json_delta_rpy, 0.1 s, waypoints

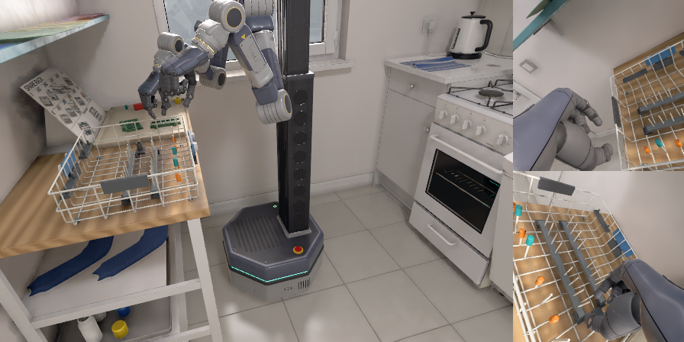R 418 125 980, 1 -1 -100, 80 60 0, 12, tips 15 27 125, 15 66 125, 7 43 74, -10 40 66, -22 39 60. L 344 422 1097, 17 0 -98, -95 -26 -17, 17, tips 15 -24 124, 15 -69 125, 6 -43 75, -10 -41 66, -21 -40 59. Base. Camera 332 1215 1328, -19 -85 -50, -97 25 -6

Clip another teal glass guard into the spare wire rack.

{"right": {"position": {"x": 9.3, "y": -23.2, "z": 1.3}, "rotation": {"roll": 0.0, "pitch": 0.2, "yaw": 0.8}, "grip": 0.14, "thumb": {"thumb_x": 0.1, "thumb_y": -0.1, "thumb_z": 0.0}, "index": {"index_x": -0.2, "index_y": 0.7, "index_z": -0.1}, "middle": {"middle_x": -0.1, "middle_y": 0.4, "middle_z": -0.5}, "ring": {"ring_x": -0.1, "ring_y": 0.0, "ring_z": -0.9}, "little": {"little_x": 0.9, "little_y": 0.2, "little_z": 0.2}}, "left": {"position": {"x": -0.1, "y": 0.1, "z": 0.0}, "rotation": {"roll": 0.3, "pitch": 0.1, "yaw": -0.7}, "thumb": {"thumb_x": -0.2, "thumb_y": 0.1, "thumb_z": -0.2}, "index": {"index_x": 0.2, "index_y": 0.9, "index_z": 0.0}, "middle": {"middle_x": -0.1, "middle_y": -0.8, "middle_z": 0.8}, "ring": {"ring_x": 0.0, "ring_y": 0.9, "ring_z": 0.3}, "little": {"little_x": -0.8, "little_y": 0.0, "little_z": -0.7}}, "base": {"forward": -0.2, "left": 0.7, "turn_left": 0.0}}
